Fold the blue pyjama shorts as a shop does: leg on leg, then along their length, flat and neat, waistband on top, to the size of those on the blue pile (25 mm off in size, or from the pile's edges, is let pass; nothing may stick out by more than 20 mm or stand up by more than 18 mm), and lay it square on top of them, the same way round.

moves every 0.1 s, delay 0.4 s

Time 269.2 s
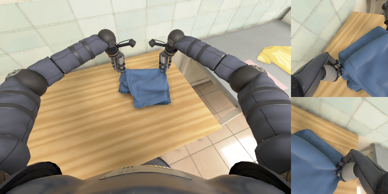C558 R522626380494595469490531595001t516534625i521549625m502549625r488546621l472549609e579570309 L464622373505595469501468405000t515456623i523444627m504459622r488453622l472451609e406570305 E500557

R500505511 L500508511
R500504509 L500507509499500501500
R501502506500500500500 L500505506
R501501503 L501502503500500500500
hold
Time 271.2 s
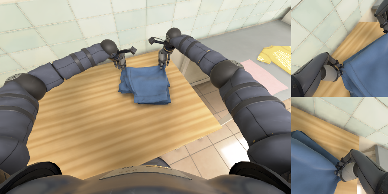C558 R522631391495594465491534594001t516534625i521549625m502549625r488546621l472549609e563568313 L465625381505600498501498400000t515456623i523444627m504459622r488453622l472451609e403572302 E500557

R500501501 L500495497514500500500
R500501501 L501496497515500500500e493508491
R500501501 L501496497515500500500
R500500502 L500496498514500500500
R500500501 L500497498512500500500
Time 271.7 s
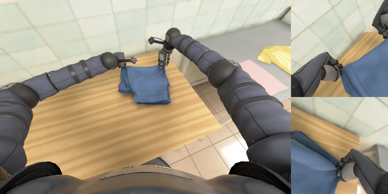C558 R522631391495594465491534594001t516534625i521549625m502549625r488546621l472549609e561568313 L465621381505597525501525403000t515456623i523444627m504459622r488453622l472451609e397577297 E500557

L500498498508500500500
R500501500 L500499499504500500500
hold
hold
L500500500
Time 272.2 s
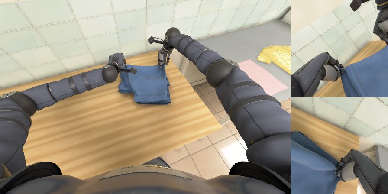C558 R522632392495594465491534594001t516534625i521549625m502549625r488546621l472549609e560568313 L465619380505587550501550413000t515456623i523444627m504459622r488453622l472451609e394582292 E500557

hold
R500497499501500500500 L500498499
R500495498502500500500 L500496499
R501492497503500500500 L500493498499500500500
R501490495505500501500 L500492497
R501489495505500501500 L500491496499501500500
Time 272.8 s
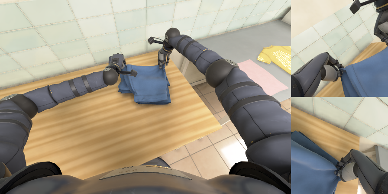C558 R522632392495594466491534594001t516534625i521549625m502549625r488546621l472549609e559568313 L465619380505585553501553415000t515456623i523444627m504459622r488453622l472451609e394583291 E500557

R501490495505499500500 L500491496
R500489495505499500500 L499492497498500500500
R500490494504500501500 L499492497
R500490494504500501500 L500492497499500500500
R500490494503500500500 L500492496499500500500
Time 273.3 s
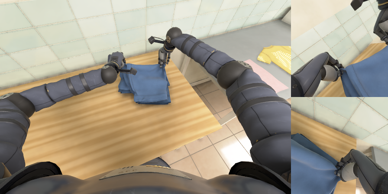C558 R522627390494596473491526596001t516534625i521549625m502549625r488546621l472549609e569568312 L465615379505586552500552414000t515456623i523444627m504459622r488453622l472451609e393582291 E500557

R500490495502500500500 L500492495499500500500
R500490495502500501500 L500492496499500500500
R500490494502500501500 L500493496498500500500e498492502
R500491494502500500500e507501497 L500493495
R500492495502500500500 L500494496499500500500
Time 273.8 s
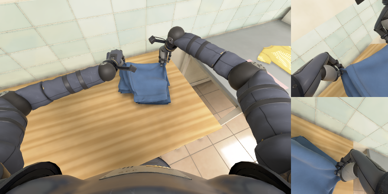C558 R522622388494598480491519598001t516534625i521549625m502549625r488546621l472549609e577568310 L465611377505587549500549413000t515456623i523444627m504459622r488453622l472451609e392580292 E500557

R500495497 L500495497
R500496499
hold
hold
hold
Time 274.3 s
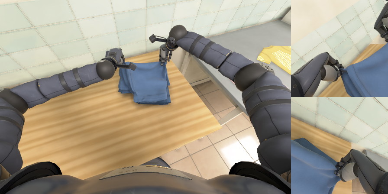C558 R522617385493599485491515599001t516534625i521549625m502549625r488546621l472549609e582568308 L465608375505588547501547412000t515456623i523444627m504459622r488453622l472451609e391577292 E500557

hold
R500502502 L499502503
R500505504 L499504506
R499509506499499500500 L499507509
R499510507 L498509511499500500500
R500510507498500500500 L498510511
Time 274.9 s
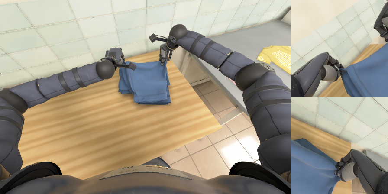C558 R522617385493599485491515598001t516534625i521549625m502549625r488546621l472549609e582567308 L465607375505588547501547412000t515456623i523444627m504459622r488453622l472451609e391577292 E500557

R500510507498500499500 L499511510499500500500
R500510507498500499500 L500512509498500500500
R500509506497500500500 L500513508497500500500
R501508506496500500500 L500514507497500500500
R501508505497500499500 L500514507496500500500
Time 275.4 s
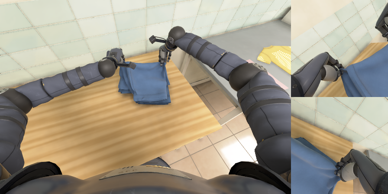C558 R522622389493598482490517598001t516534625i521549625m502549625r488546621l472549609e578568309 L465612380505589546500546411000t515456623i523444627m504459622r488453622l472451609e393578293 E500557

R500509504497500499500 L499514506495500500500e505498505
R500509504496500500500 L500513505495500500500e505498505
R501509504496500500500 L500514505495500500500e506500504
R501509504497500499500 L500514505495500500500e506500504
R500507502498500499500 L500511504496500500500
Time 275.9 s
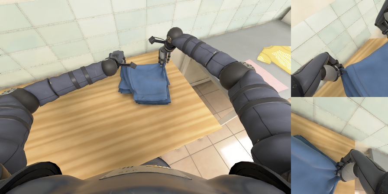C558 R522627392494597476490524597001t516534625i521549625m502549625r488546621l472549609e571569311 L465620385505592540501540408000t515456623i523444627m504459622r488453622l472451609e396580295 E500557

R500505501498500500500 L500508502497500500500
L500504500
hold
hold
hold
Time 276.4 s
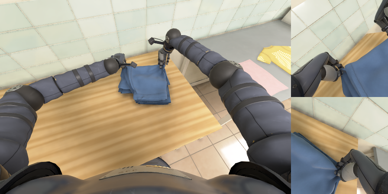C558 R522632393494595470490530595001t516534625i521549625m502549625r488546621l472549609e563569313 L465627387505595532501532405000t515456623i523444627m504459622r488453622l472451609e399579297 E500557

R500501500 L500501500498500500500
R500502500 L500503500496500500500
R500503500 L500505501495500500500
R501504500 L501506501494500500500
R501504500 L501506501493500499500
R500504500 L501506501493500499500
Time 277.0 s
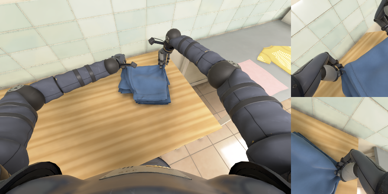C558 R522632393494595469490530595001t516534625i521549625m502549625r488546621l472549609e561569313 L465628387505595530500530405000t515456623i523444627m504459622r488453622l472451609e400579298 E500557

R500505499500501499500 L500506501494500500500
R500505499 L500506501494500500500
R500503500 L500505500494500500500
R500502500 L500503500496500500500
R500502500
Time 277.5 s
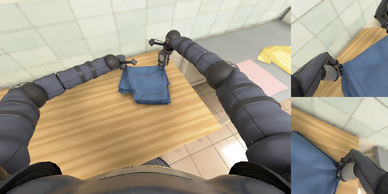C558 R522634394494595469490530595001t516534625i521549625m502549625r488546621l472549609e560569313 L465632387506598518501518402000t515456623i523444627m504459622r488453622l472451609e402578300 E500557

hold
hold
hold
R500500500499500500500t504535483i497481490m503492495r499503501l499502501 Lt505471484i496525490m501501499r500498500l500499500
R500500501t501518493i499497498m502503499r499510501l498511502 L500500501t502489494i497510496m500491502r499490501l499493501
